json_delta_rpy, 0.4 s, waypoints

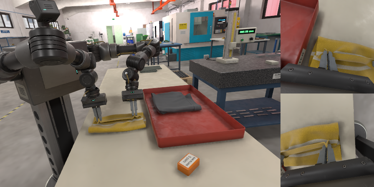R 343 20 48, 8 2 -100, -73 -67 -7, 4. L 473 145 51, 41 -45 -80, -74 -68 0, 4. Base. Camera 981 -428 444, -59 73 -35, 79 60 -7

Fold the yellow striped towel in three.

{"right": {"position": {"x": -15.7, "y": 10.7, "z": -6.0}, "rotation": {"roll": -2.3, "pitch": -1.7, "yaw": 0.1}, "grip": 0.37}, "left": {"position": {"x": -12.6, "y": 23.1, "z": -6.0}, "rotation": {"roll": -2.2, "pitch": -1.9, "yaw": 0.1}, "grip": 0.37}, "base": {"forward": 0.2, "left": 0.0, "turn_left": 0.0}}
